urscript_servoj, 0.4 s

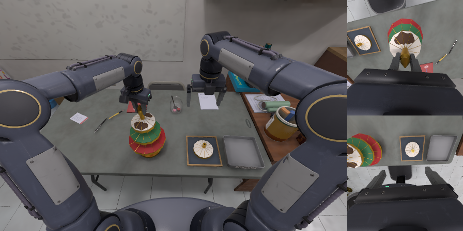R joints -30 23 -11 79 -15 86 22, 464 -133 409, 0 0 -100, 0 -100 0, 110. L joints -11 29 10 82 -24 77 8, 495 135 337, 0 0 -100, 33 95 0, 27. Torso joints 530. Base. Camera 51 -2 801, 66 -2 -75, -3 -100 0
servoj([-0.5172, 0.3930, -0.1840, 1.3804, -0.2599, 1.4981, 0.3778]) # right
rq_move(0) # right
servoj([-0.1928, 0.5062, 0.1699, 1.4364, -0.4217, 1.3468, 0.1393]) # left
rq_move(193) # left
set_torso([0.530])
set_base([0.000, 0.000, 0.0000])

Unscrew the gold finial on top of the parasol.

servoj([-0.3157, 0.5078, -0.0106, 1.4261, -0.3354, 1.3352, 0.9746]) # left
rq_move(255) # left
set_base([0.000, 0.000, -0.0002])
